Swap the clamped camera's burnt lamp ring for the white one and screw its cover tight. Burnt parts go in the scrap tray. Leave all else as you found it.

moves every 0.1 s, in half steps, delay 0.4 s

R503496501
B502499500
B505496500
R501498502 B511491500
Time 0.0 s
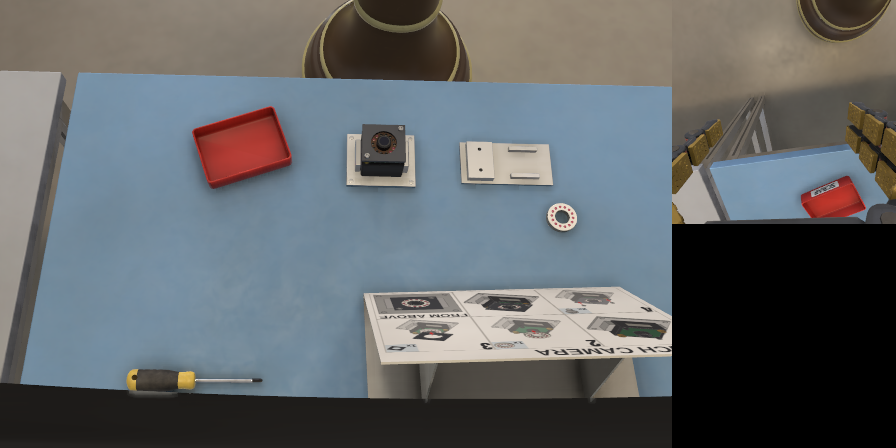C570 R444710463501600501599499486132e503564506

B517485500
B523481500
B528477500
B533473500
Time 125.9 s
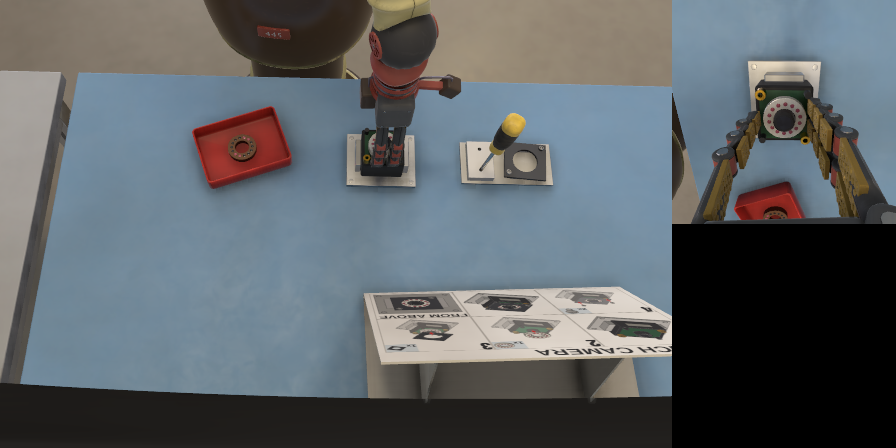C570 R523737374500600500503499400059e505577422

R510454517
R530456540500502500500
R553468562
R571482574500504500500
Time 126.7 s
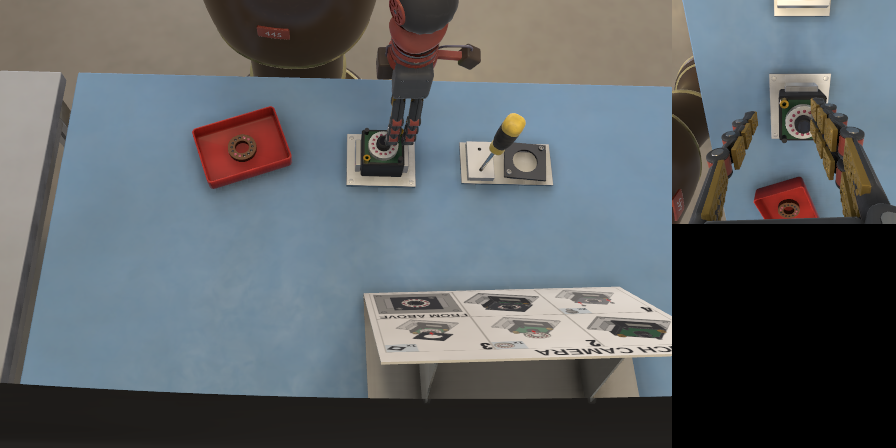C570 R530728383500600499502499400065e506571430

R615510523501506497500
R617512510
R616516492502504496500
R612518478501506497500
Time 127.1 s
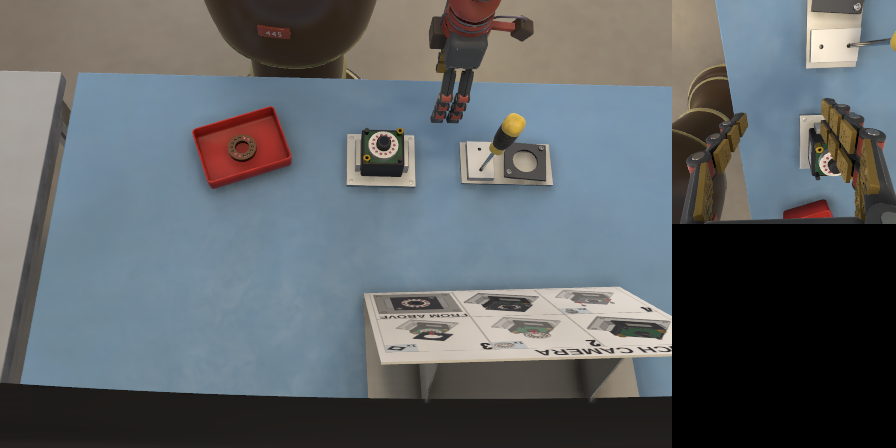C570 R551728394499600498499498400085e515571436

R598514454501506497500
R576506428500506496500
R540504409500506496500
R502510408
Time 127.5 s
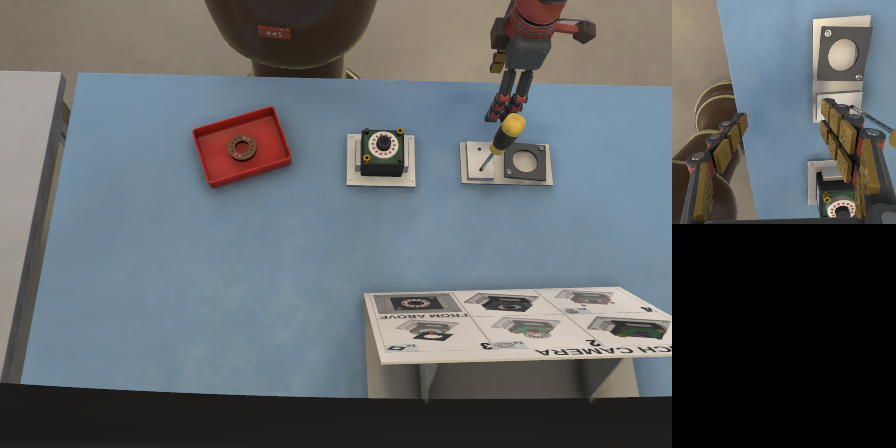C570 R574732394499600499495499400085e528577435

R487522434499504498500
R488530468
R495526496
R499512503
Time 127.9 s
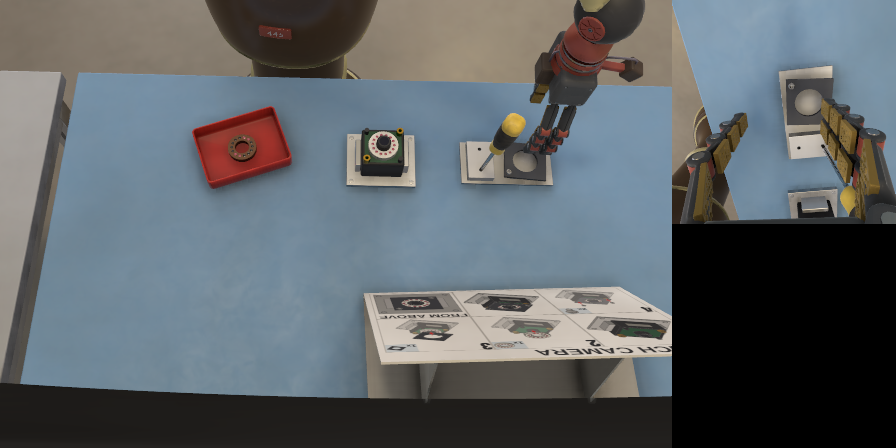C570 R587734380500600500491500400085e537585427

hold
hold
hold
hold
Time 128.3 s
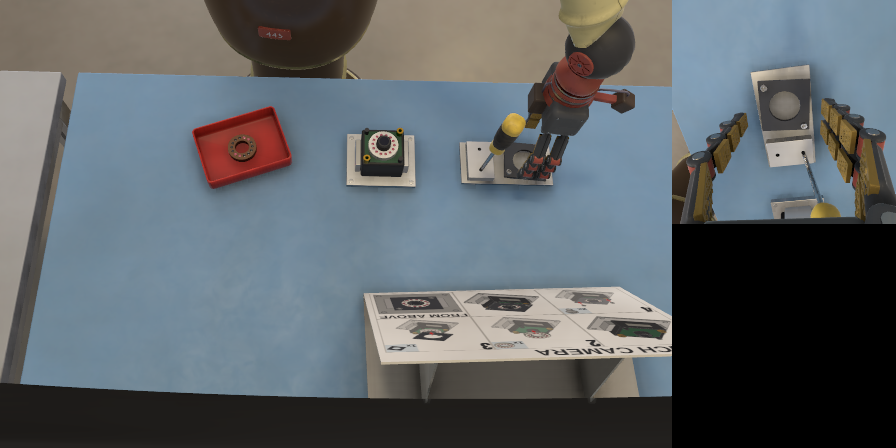C570 R585740373500600500490500401085e538591421

R497500502
R497518502
R497538502
R497546502
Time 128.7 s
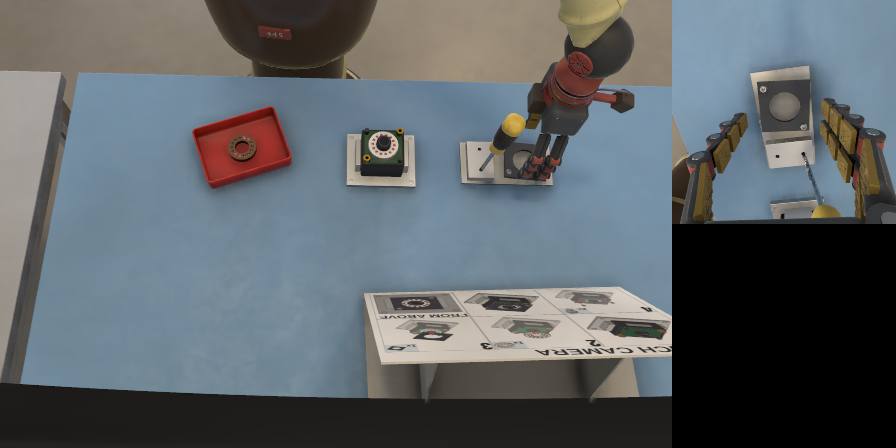C570 R585740373501600499490499401085e538591421

R498540501
R498522501
hold
hold
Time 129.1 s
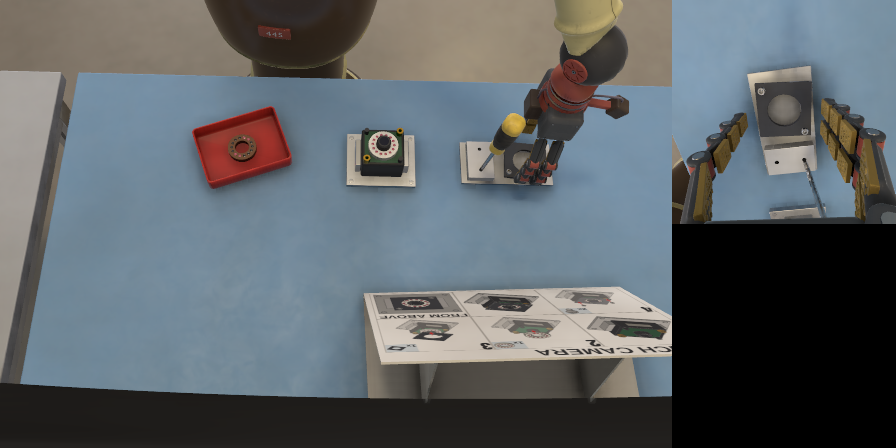C570 R585745373500600499490499401085e539593420

R499494503499500498474
hold
hold
hold
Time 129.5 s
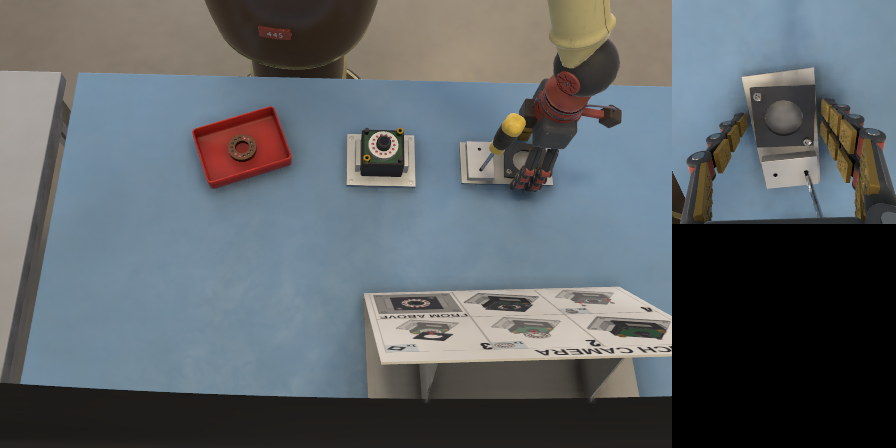C570 R585750373500600499490499401085e541597418

hold
hold
hold
hold
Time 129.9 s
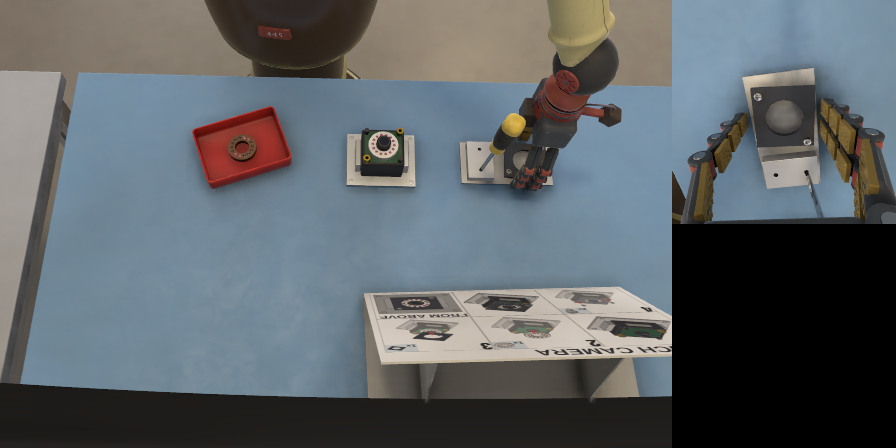C570 R585750373501600499490499401081e541597418

hold
hold
R498496501500500500490
hold
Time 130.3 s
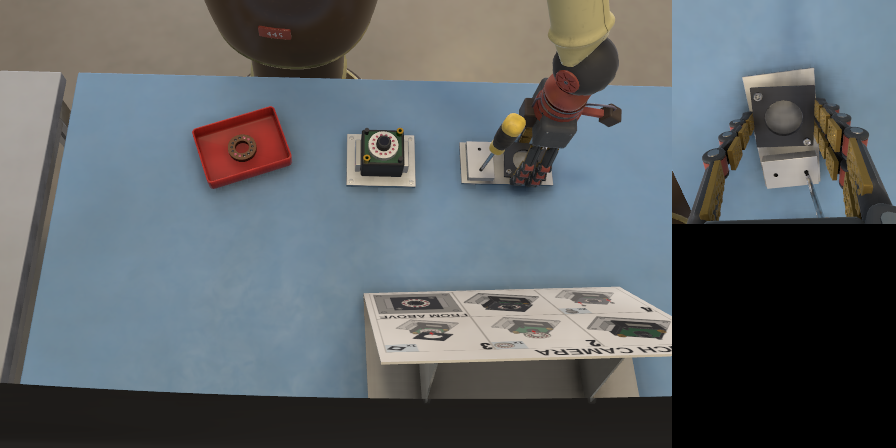C570 R585750373501600499490499401067e541597418

hold
hold
hold
hold
R498474504
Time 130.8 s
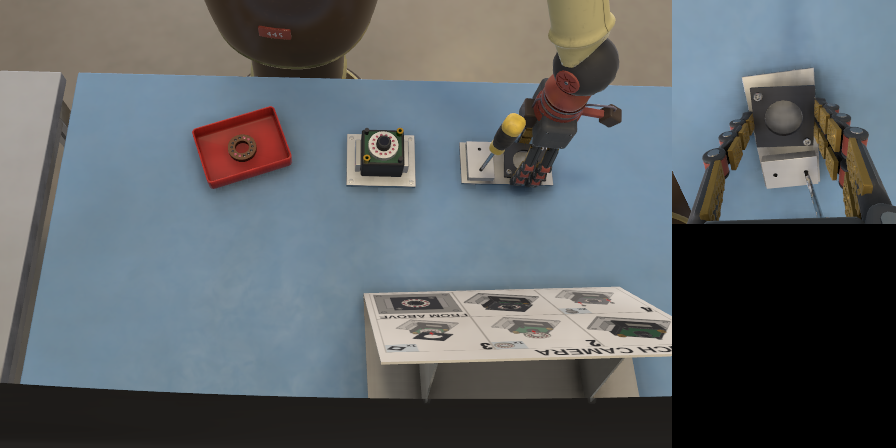C570 R585750373501600499490499401066e541597418

R499456510
R503458540
R496478576501498502500
R468482591501496502500
R433470583500496500500
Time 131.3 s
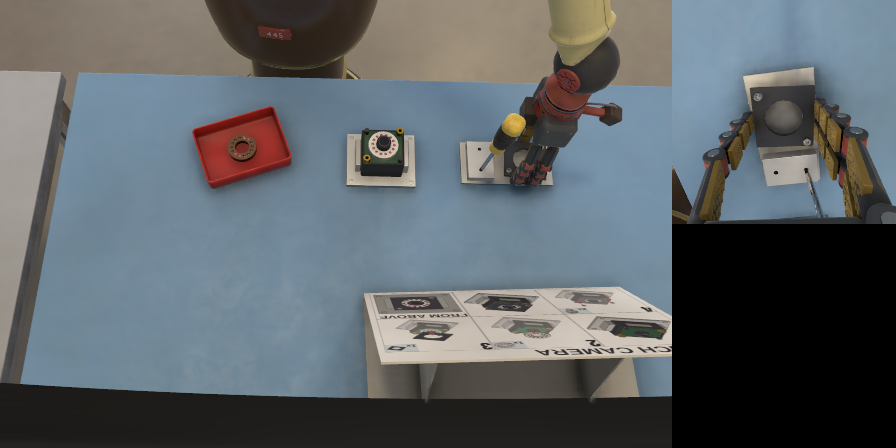C570 R585747373501600499490499401066e540597418

R405460567502496499500
R391456548
R388458522501496502500
R383464499
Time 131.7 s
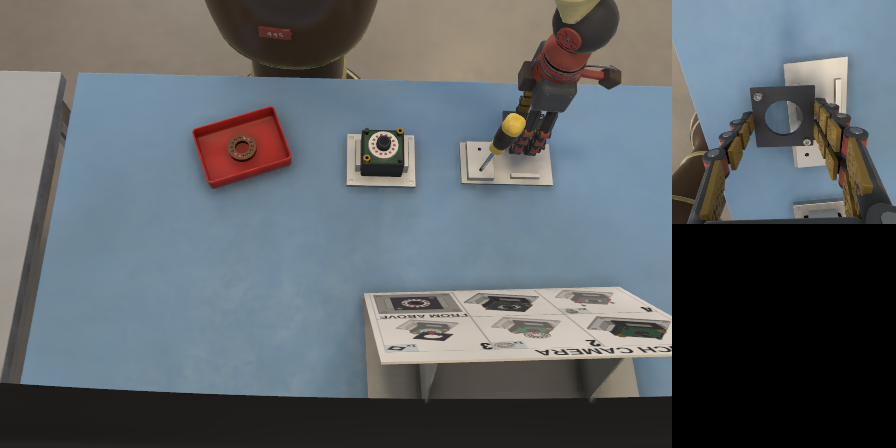C570 R582742387501600498491499400066e539589426

R384468476502496503500
R385472458
R390476444499496503500
R394480437499496503500
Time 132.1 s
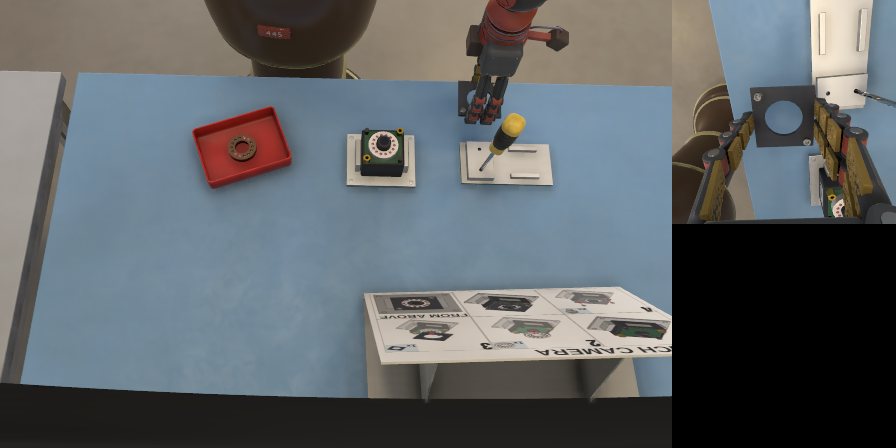C570 R561734395502600498494498400066e525577434

R400486433
R410494437499498503500
R436510454
R463520473
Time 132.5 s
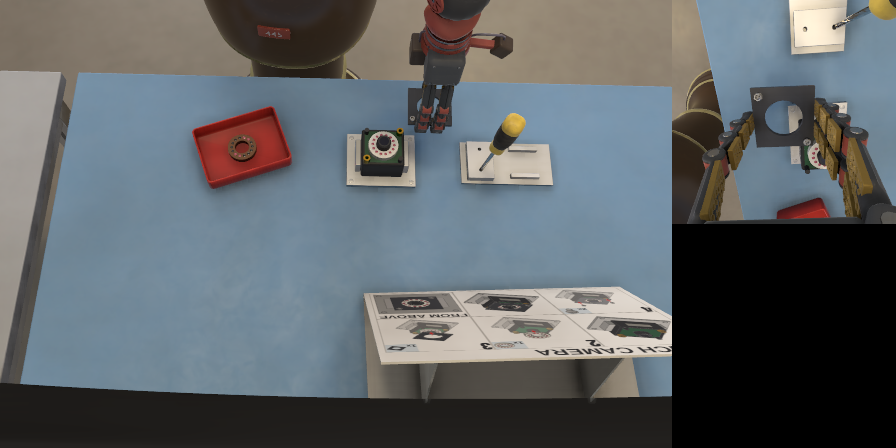C570 R539730386502600499496499400066e512572432

R487518489
R495506496
hold
hold
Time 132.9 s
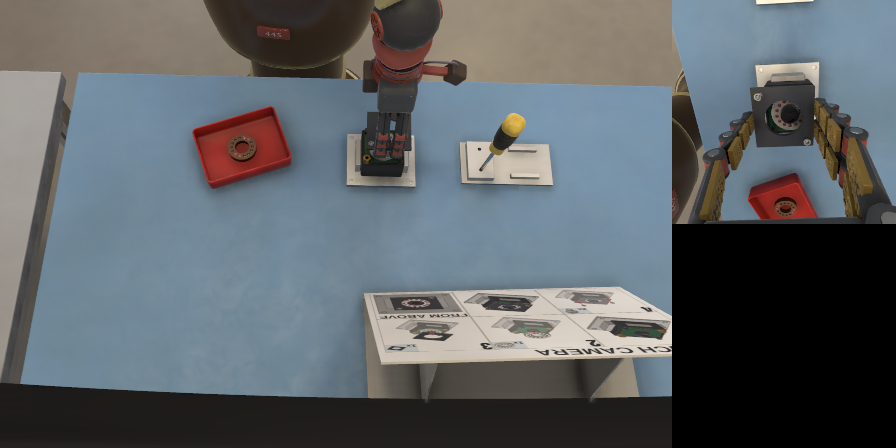C570 R523730376502600500497500400066e503572427

hold
hold
hold
hold
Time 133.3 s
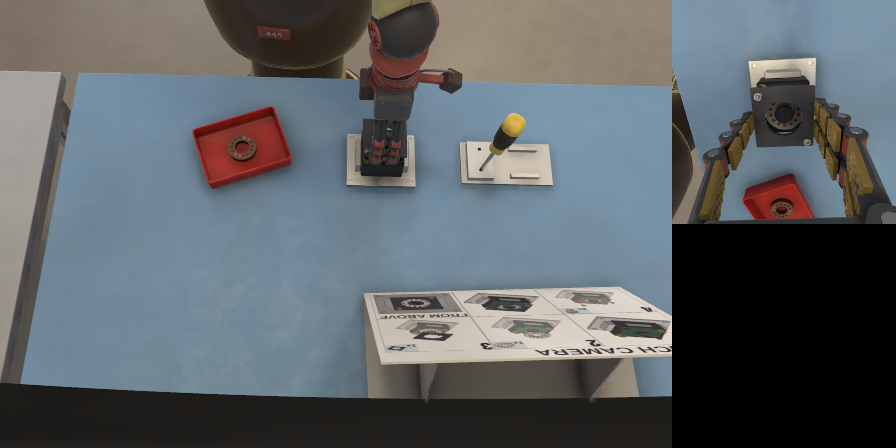C570 R523732375501600499497499400066e503574425

hold
R501506502500498500500
R501514502500496500500
R501512502
hold
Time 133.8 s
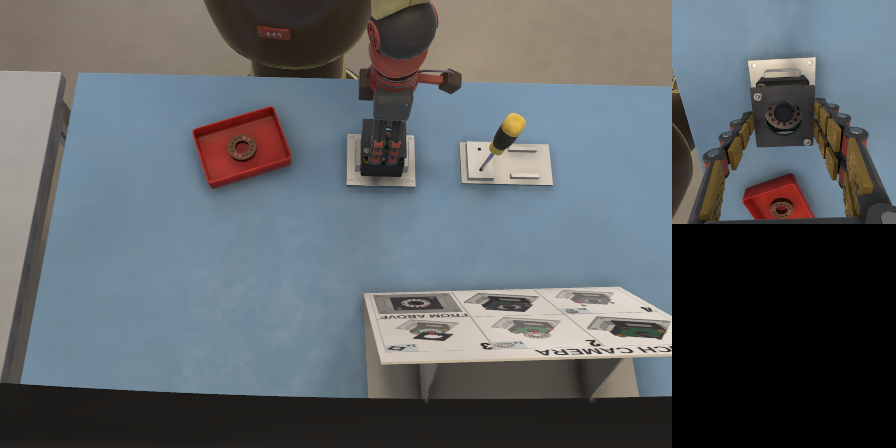C570 R522732374501600499497499400066e503574424

hold
hold
hold
R498498501
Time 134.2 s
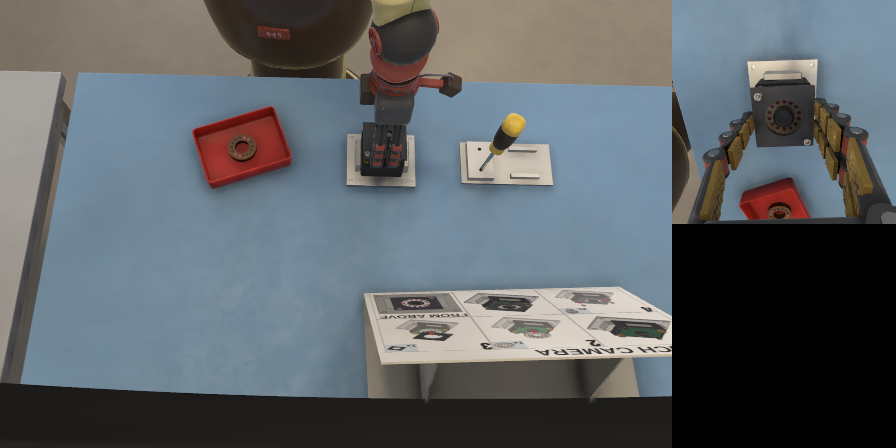C570 R523735374500600499499499400066e504575423

hold
R498502501
R497506502500502500500
R497508502
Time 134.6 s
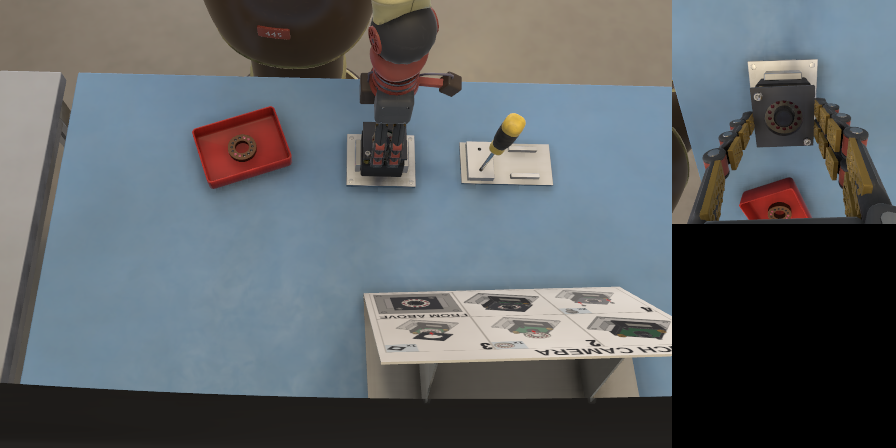C570 R523734374501600499499499400066e504575423

R498508504
R499508503
R499496503
hold
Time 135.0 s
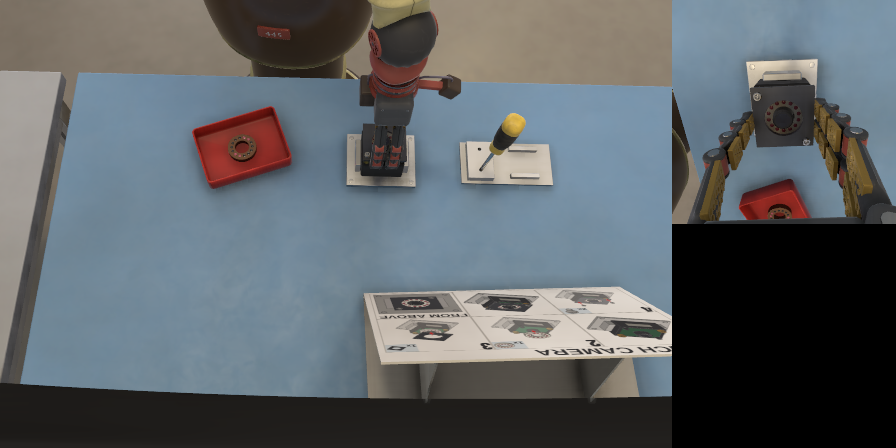C570 R523736374500600500498500400066e504576422

hold
hold
hold
hold
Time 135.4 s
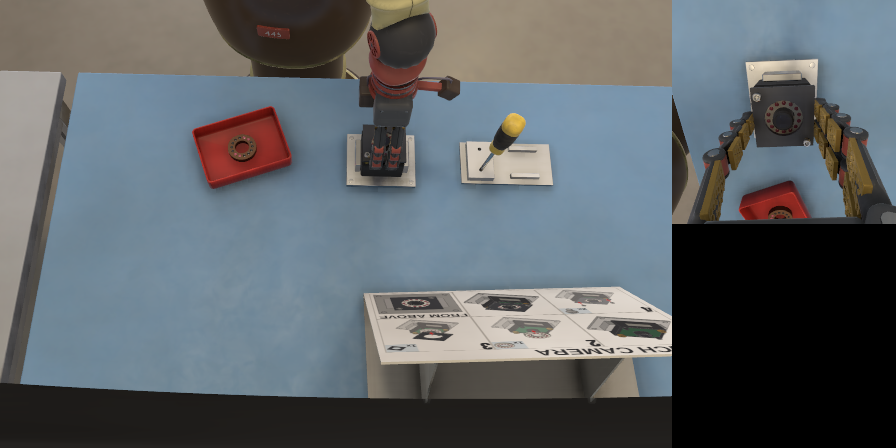C570 R523736374501600499498499400066e505576421

R497496502500500500515
hold
hold
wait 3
R499496503
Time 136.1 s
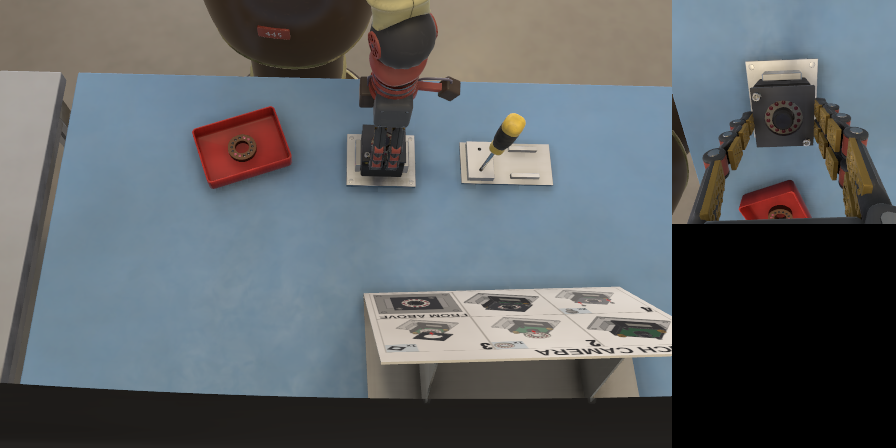C570 R523736374500600499498499400066e504576422

R499478503
R499454503
R501426502499496498500
R504408502500488500500
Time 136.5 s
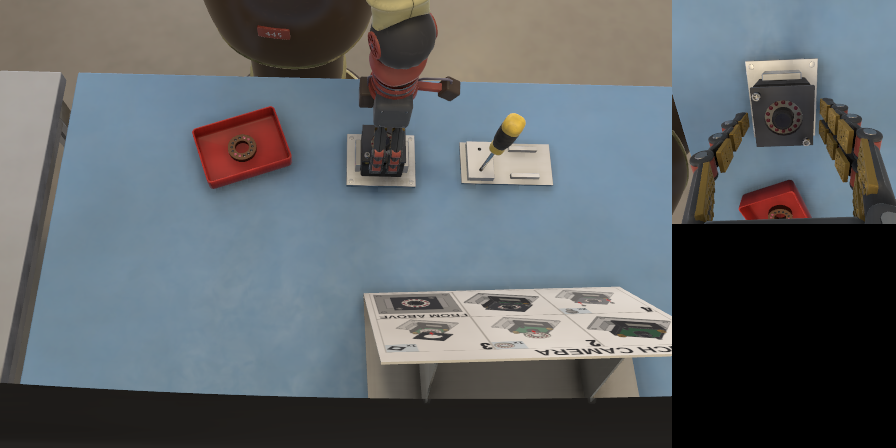C570 R523736374500600499498499400082e504576422

R512396497500474500500
R523394496502458499482
R537398492502436499500
R548408488502418499500
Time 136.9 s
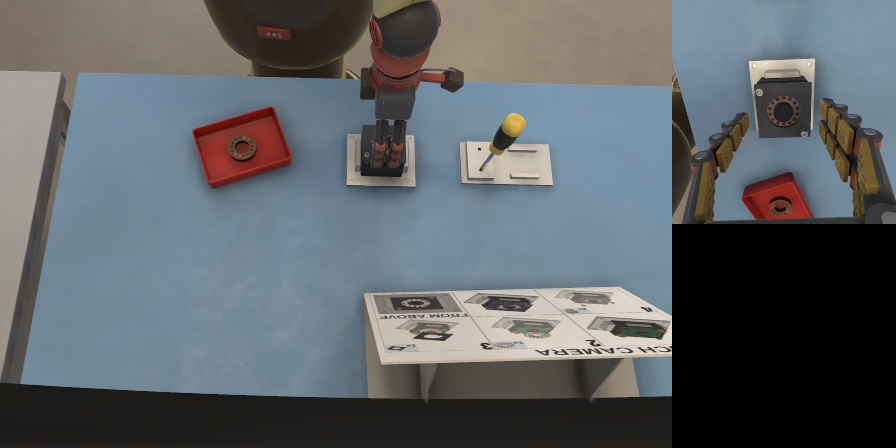C570 R523729374501600499499499400081e503572426

R556422485503404498500
R561436485503398498500
R560446488503394498500
R560450488503394498500
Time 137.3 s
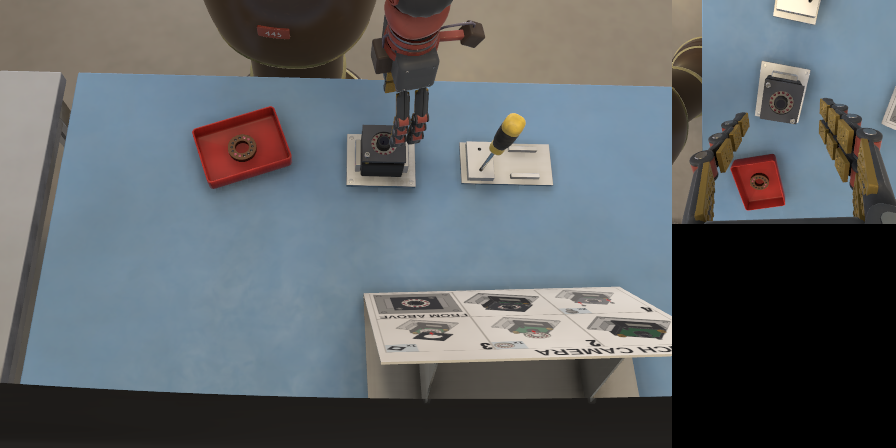C570 R527709373502600499526499404082e499562438

R560450488503394498500
R560450488503396498500
R560452488503396498500
R559454486504396500500
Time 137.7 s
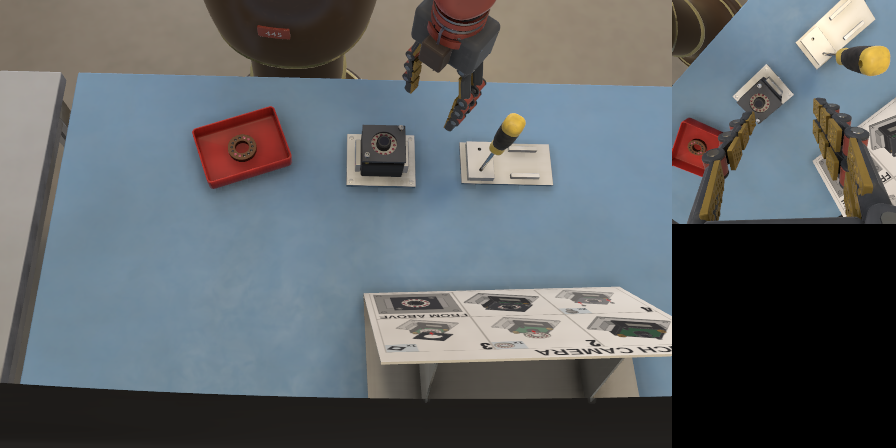C570 R539695368502600502582500443064e502560440

R559462486503394501500
R559478486503394501500
R552514490502408499500
R540554493500428500500
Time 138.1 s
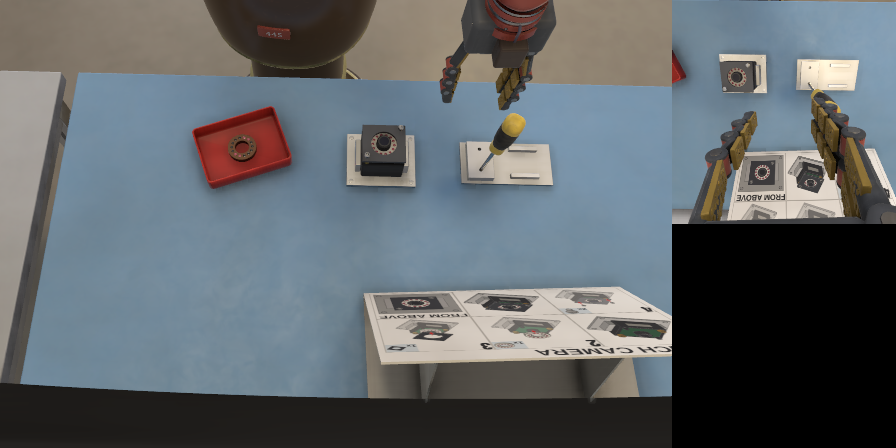C570 R552686364500600505599500512064e506560438

R522570498500456500500
R510560501500478500500
R501532502
hold
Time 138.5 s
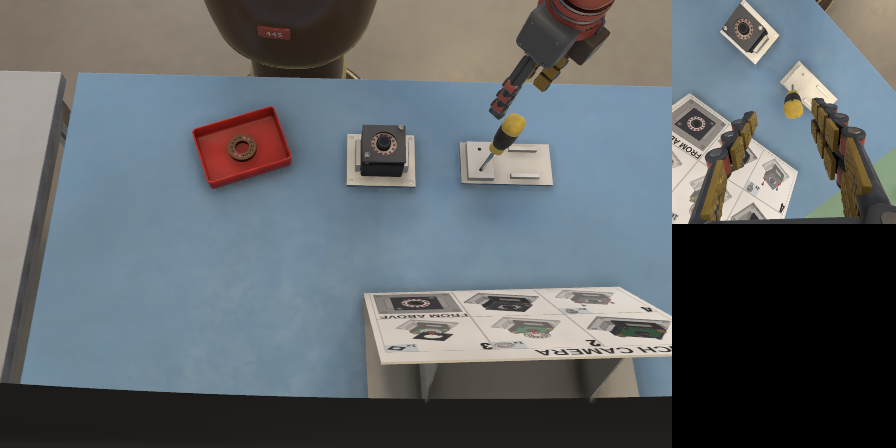C570 R565682361495600506567499574064e514563434

R496498505
hold
hold
hold
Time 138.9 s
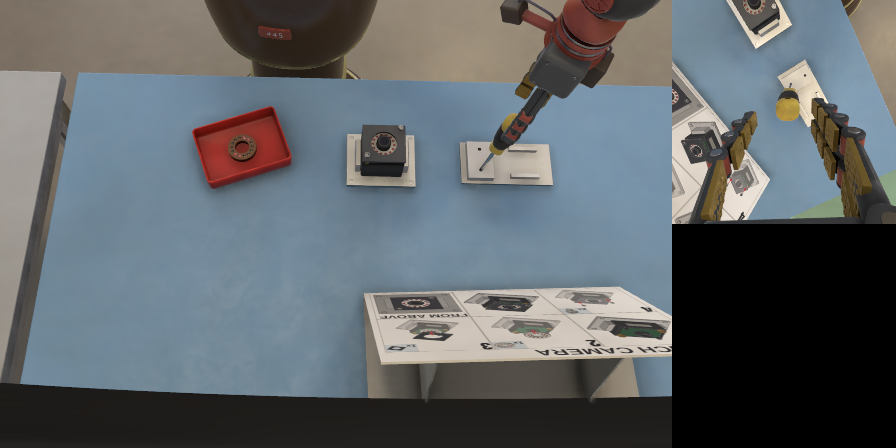C570 R569695360493600505550499587064e519568430

R499520503502500496500
R501544506506500494490
R499568510509502495500
R498572508507502496500
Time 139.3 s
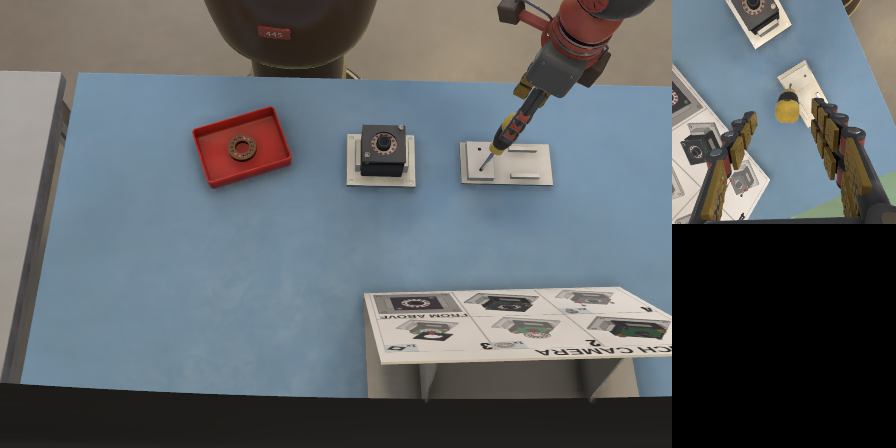C570 R569695361493600505550499587064e519568430

R496568509
R496554509
R497528506
hold
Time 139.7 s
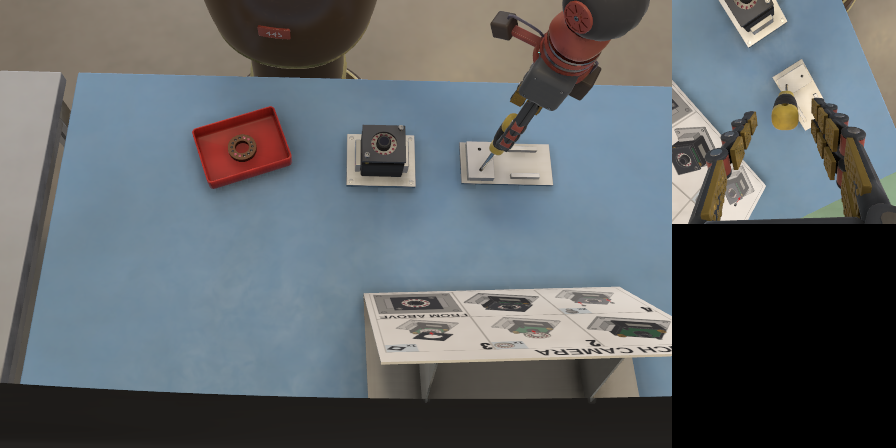C570 R569703361496600508550495586064e520572426

hold
R497496502500500500460
R497496502500500500460
R498496501500500500460
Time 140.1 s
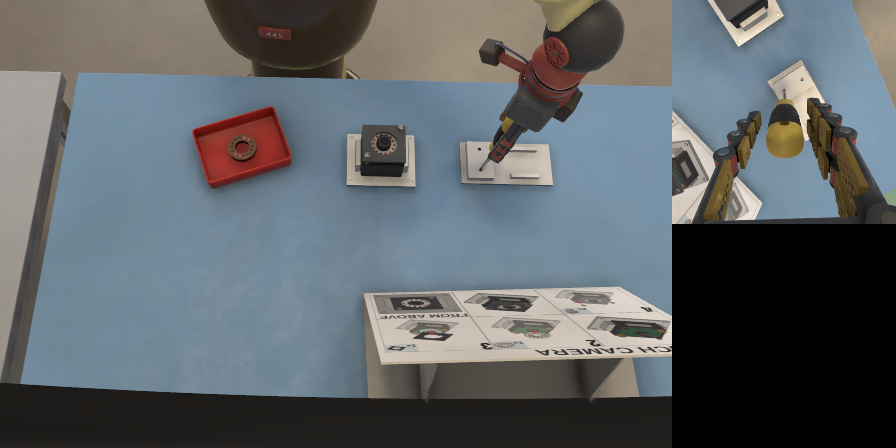C570 R569715362497599510551493586054e523577422

R499496503
R498496504499500498460
R498496504499500498460
R497496502500500500463
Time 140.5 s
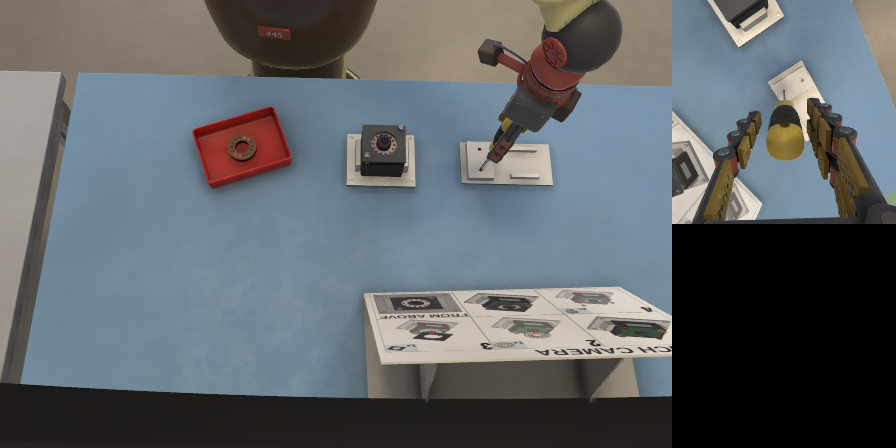C570 R569715362497599510551493586054e523577422

hold
hold
hold
hold
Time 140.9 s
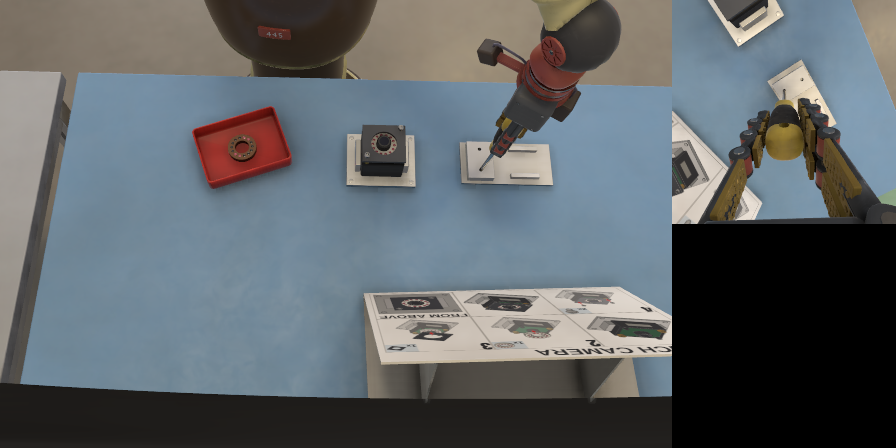C570 R569715362498599510551493586031e523577422

hold
hold
hold
R498496504
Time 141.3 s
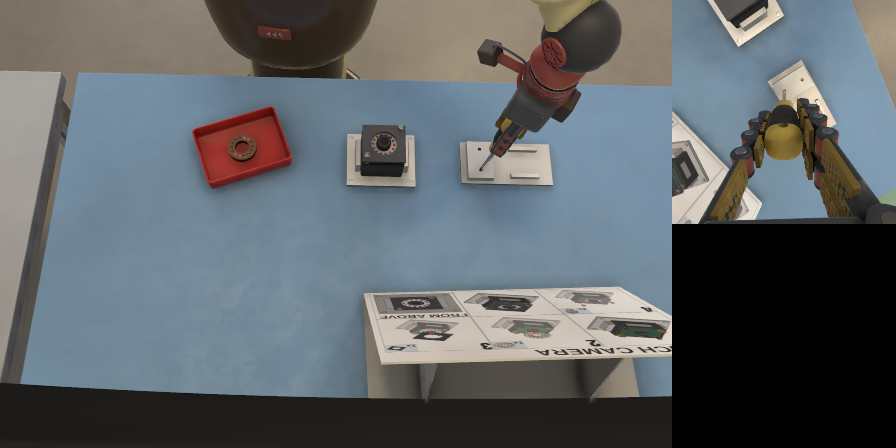C570 R569715362497599510551493586030e523577422

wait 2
R503476512493498504500
R503456521488494507500
R490440527489474504500
R468444528496450500500
R448454526501426497500
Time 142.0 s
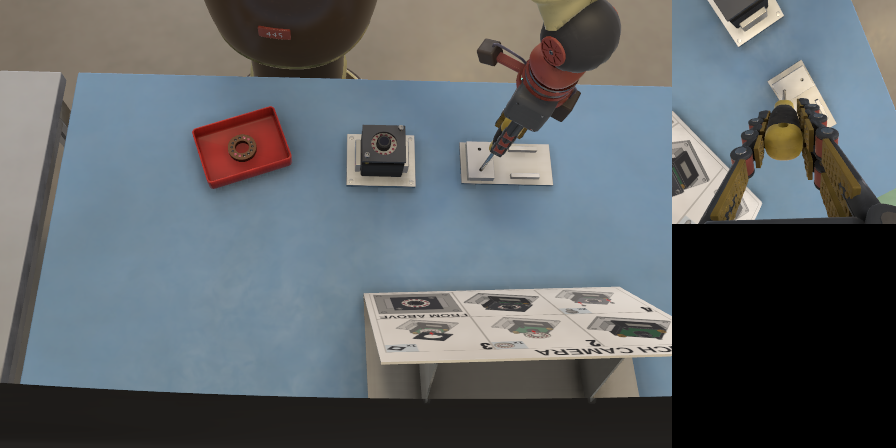C570 R569715362497599510551493586030e523577422

R436464526501414497500
R432472526501410497500
R433472528502408499500
R432472526502406499500
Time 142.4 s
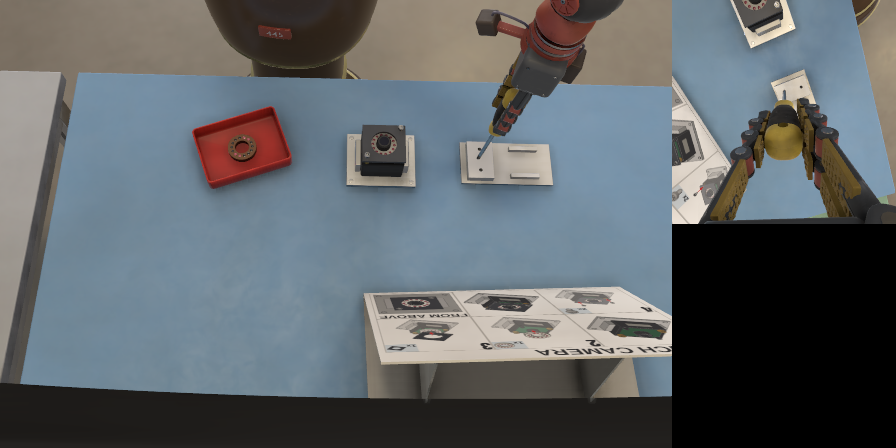C570 R566705367494600502529500596030e519569431

R431472524502406499500
R431472524502406499500
R433472523502408499500
R438476520502414499500
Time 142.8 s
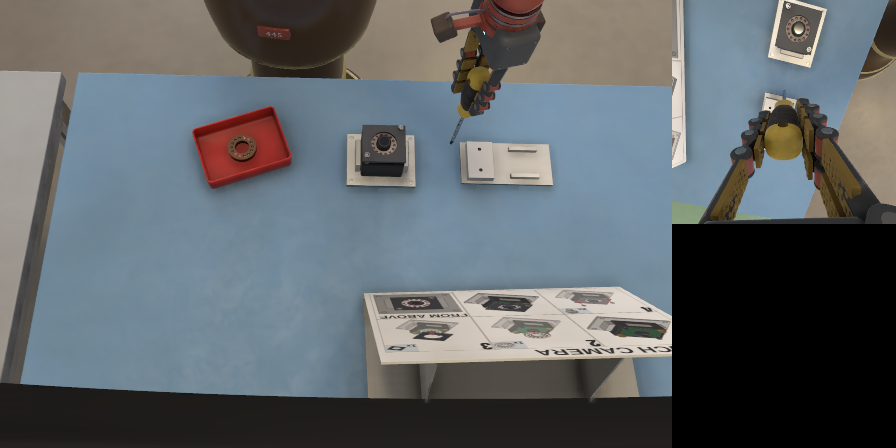C570 R554699373496600499467499594030e509562439

R445482516503424501500
R461498513503446501500
R477512509501468502500
R491512505500486500500
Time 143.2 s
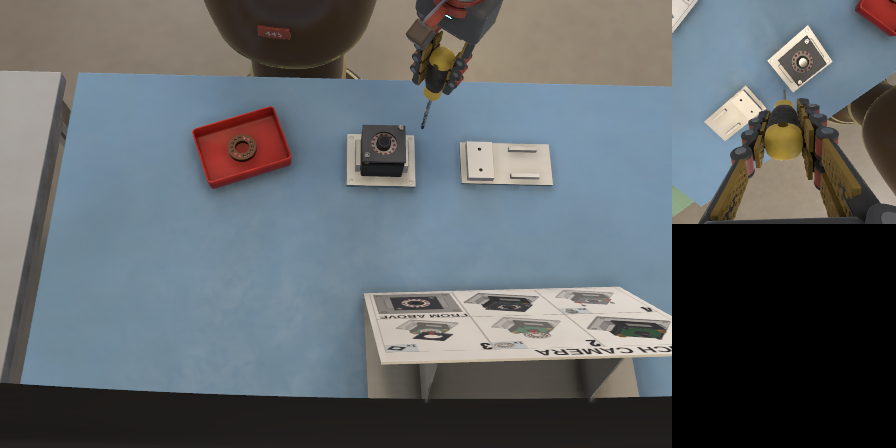C570 R540694379499600498417500555030e500557447

hold
R498496504
R496496505500500500500
hold
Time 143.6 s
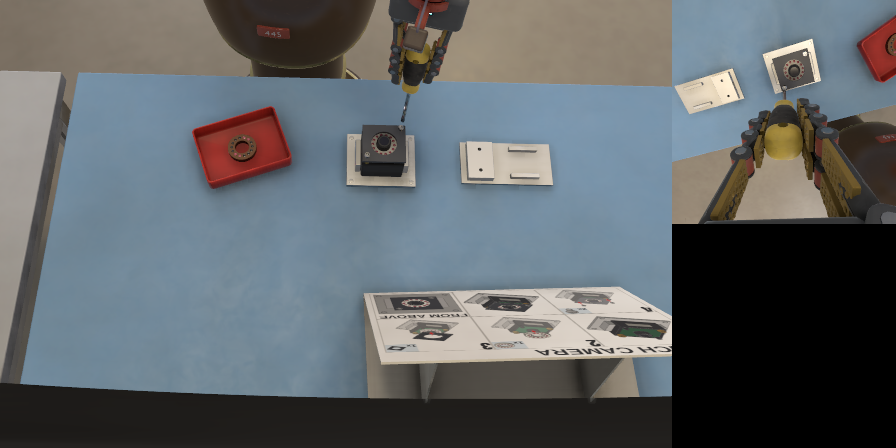C570 R533695381499600499403499525030e496556450

R498498501
R497502499
R497508499
R496512500
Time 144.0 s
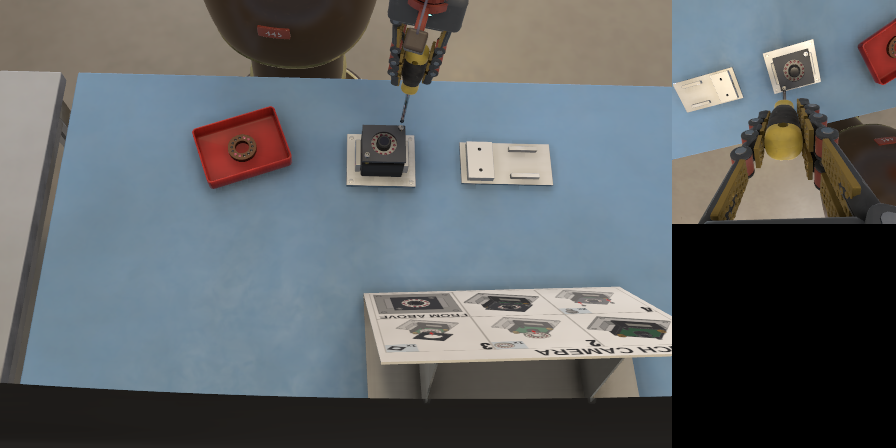C570 R533696382499600499403499524030e496556450

R497512502500526500500
R499506503500574500500
R499500503500612500500
R499500503500626500500
